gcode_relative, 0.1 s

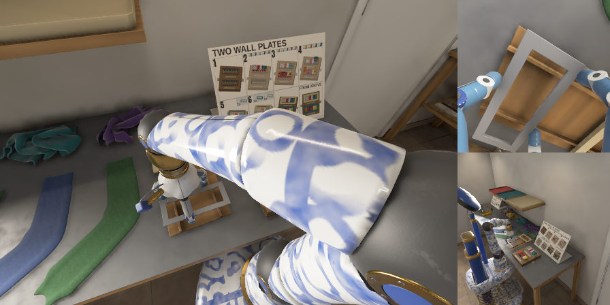R 279 169 48, 1 0 -100, 100 9 1, 103, tips 0 -52 148, 54 33 147, -54 33 146. Base. Head -16 50. Camera 14 130 535, 62 -18 -77, -28 -96 0

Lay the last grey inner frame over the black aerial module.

G91 G1 X0.0 Y0.0 Z0.0 A0.0 B0.0 C0.0 S88.0
